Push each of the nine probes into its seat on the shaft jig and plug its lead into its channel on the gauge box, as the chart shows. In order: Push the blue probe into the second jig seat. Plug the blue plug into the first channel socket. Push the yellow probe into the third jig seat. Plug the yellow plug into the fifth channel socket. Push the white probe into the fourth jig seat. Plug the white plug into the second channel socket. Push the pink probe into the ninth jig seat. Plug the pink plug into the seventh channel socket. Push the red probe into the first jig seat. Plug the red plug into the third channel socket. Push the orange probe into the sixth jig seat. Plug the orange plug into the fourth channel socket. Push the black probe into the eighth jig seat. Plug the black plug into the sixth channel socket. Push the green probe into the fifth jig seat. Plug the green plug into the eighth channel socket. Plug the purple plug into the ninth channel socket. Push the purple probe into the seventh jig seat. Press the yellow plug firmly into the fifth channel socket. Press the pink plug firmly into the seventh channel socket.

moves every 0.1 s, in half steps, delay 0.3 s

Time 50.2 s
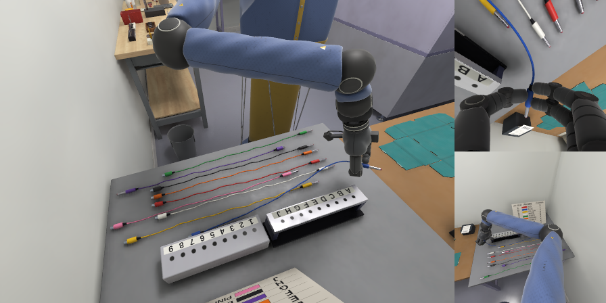C547 R602632354543590496550480584005t500485659i515512660m485512660e465547395

R491480483523548478500
R491480483525546476500
R492482485527544476500
R490482485527544476500
R492482485527544476500
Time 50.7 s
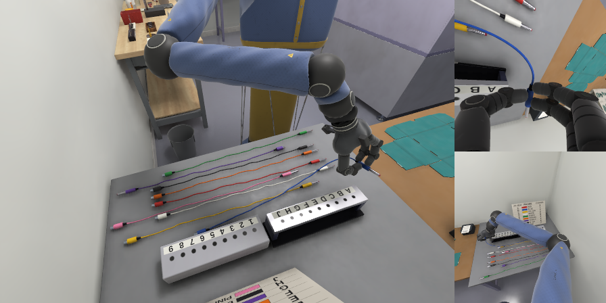C547 R599626349555583490575456549005t500485659i515512660m485512661e454558403

R492484485529542475500
R493484483531542475500e477544536
R489484481533540475500
R489482483532538473500
R492484485534538473500
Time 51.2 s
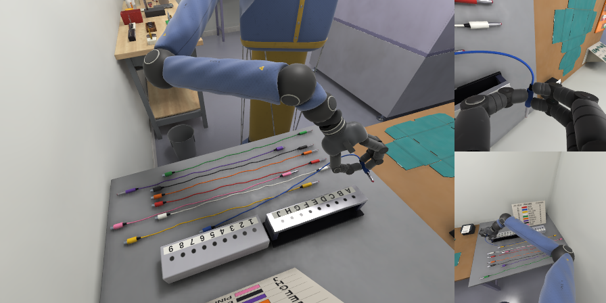C547 R597622345567572485574432504005t500485659i515512660m485512661e447571412

R492484485534536473500
R491484483536536472500t500503498i500497497
R491486483536534472500
R493484483536532470500
R491484483538530470500
